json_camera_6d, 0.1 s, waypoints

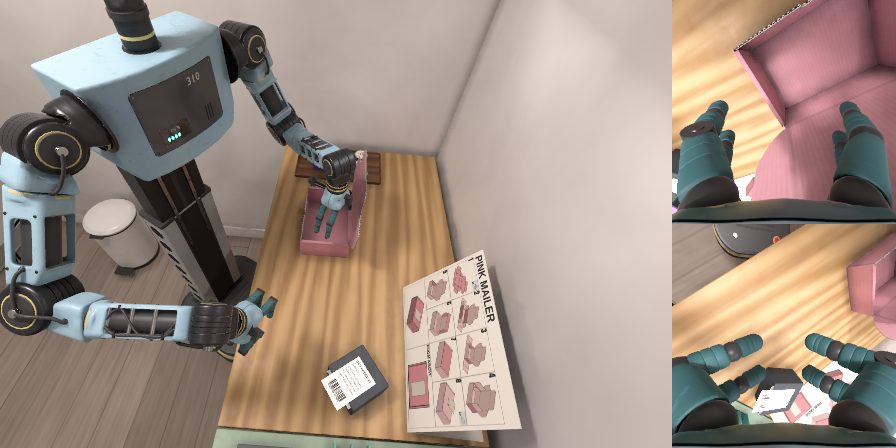R -182 232 776, 16 26 95, 50 -86 15, 36, tips 19 -26 111, 19 26 111, -19 26 110, -19 -26 111. L -7 -20 998, -6 61 79, 52 -66 55, 112, tips 19 66 131, 19 -66 131, -19 -66 131, -19 66 131. Base. Camera 950, 6 -61 -79
{"right": {"position": [-0.182, 0.232, 0.776], "rotation": [-0.852, -0.449, 0.269, 0.497, -0.855, 0.146], "gripper": 0.036, "thumb": [0.019, -0.026, 0.111], "index": [0.019, 0.026, 0.111], "middle": [-0.019, 0.026, 0.110], "ring": [-0.019, -0.026, 0.111]}, "left": {"position": [-0.007, -0.020, 0.998], "rotation": [-0.851, -0.447, 0.275, 0.521, -0.655, 0.547], "gripper": 0.112, "thumb": [0.019, 0.066, 0.131], "index": [0.019, -0.066, 0.131], "middle": [-0.019, -0.066, 0.131], "ring": [-0.019, 0.066, 0.131]}, "base": [0.000, 0.000, 0.000]}

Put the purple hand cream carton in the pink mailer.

{"right": {"position": [-0.182, 0.231, 0.776], "rotation": [-0.852, -0.449, 0.270, 0.499, -0.853, 0.153], "gripper": 0.035, "thumb": [0.019, -0.027, 0.110], "index": [0.019, 0.026, 0.110], "middle": [-0.019, 0.025, 0.110], "ring": [-0.019, -0.027, 0.110]}, "left": {"position": [-0.007, -0.023, 1.000], "rotation": [-0.851, -0.449, 0.273, 0.522, -0.658, 0.543], "gripper": 0.112, "thumb": [0.019, 0.065, 0.131], "index": [0.019, -0.064, 0.131], "middle": [-0.019, -0.064, 0.131], "ring": [-0.019, 0.066, 0.131]}, "base": [0.000, 0.000, 0.000]}
